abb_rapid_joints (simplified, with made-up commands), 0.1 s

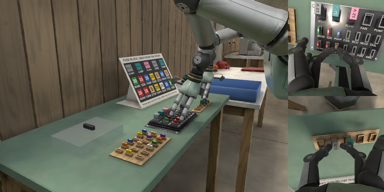R joints 122 66 -127 134 -70 6 75, 385 -281 42, 2 12 -99, 17 98 12, 20, tips 0 -20 145, 23 102 130, 0 18 146, -23 102 129. L joints 117 11 -115 125 -69 -3 -76, 442 51 56, 28 8 -96, -9 -99 -11, 0, tips 0 8 144, 23 -78 145, 0 -8 146, -23 -77 145. Torso joints 680. Base. Camera 262 951 373, 36 -90 -26, -93 -37 -1
T_ROB_R: MoveAbsJ [122.0,66.2,-126.7,134.3,-69.8,5.7,75.1], v10, fine, tool0;
T_ROB_R: g_MoveTo 19.8;
T_ROB_R: Set_thumb [0.0,-19.6,144.7];
T_ROB_R: Set_index [23.0,102.3,129.6];
T_ROB_R: Set_middle [0.0,17.9,146.2];
T_ROB_R: Set_ring [-23.0,102.2,129.1];
T_ROB_L: MoveAbsJ [117.1,10.6,-115.5,124.6,-69.0,-2.8,-75.8], v10, fine, tool0;
T_ROB_L: g_MoveTo 0.0;
T_ROB_L: Set_thumb [0.0,7.8,144.4];
T_ROB_L: Set_index [23.0,-77.8,144.8];
T_ROB_L: Set_middle [0.0,-8.1,146.2];
T_ROB_L: Set_ring [-23.0,-77.3,144.9];
Set_torso [680.2];
Set_base [0.0,0.0,0.0];

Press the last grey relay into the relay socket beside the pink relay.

T_ROB_R: g_MoveTo 20.5;
T_ROB_R: Set_thumb [0.0,-19.6,144.6];
T_ROB_R: Set_index [23.0,101.7,129.9];
T_ROB_R: Set_middle [0.0,17.8,146.3];
T_ROB_R: Set_ring [-23.0,102.6,128.6];
T_ROB_L: MoveAbsJ [117.2,10.8,-115.5,124.8,-69.0,-2.8,-75.8], v20, fine, tool0;
T_ROB_L: g_MoveTo 0.5;
T_ROB_L: Set_thumb [0.0,-13.7,132.9];
T_ROB_L: Set_index [23.0,-78.3,144.6];
T_ROB_L: Set_middle [0.0,25.0,124.1];
T_ROB_L: Set_ring [-23.0,-77.9,145.0];
